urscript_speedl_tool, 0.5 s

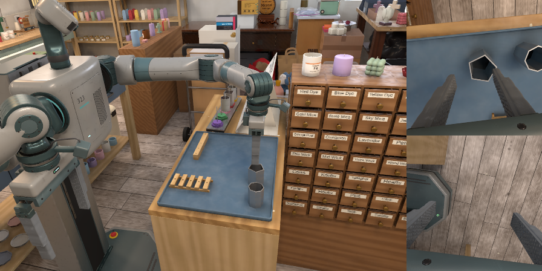R -318 478 465, 0 100 0, -18 0 -98, 128. L 149 599 878, -1 100 0, -20 0 -98, 62. Camera 715, -3 50 86, 100 6 0

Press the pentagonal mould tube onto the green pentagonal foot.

speedl(in_tool([0.000, 0.000, 0.000, 0.00, 0.00, 0.00]), a=5) # right
rq_move(0) # right
speedl(in_tool([0.004, 0.013, 0.007, 0.00, 0.00, -0.01]), a=5) # left
rq_move(132) # left
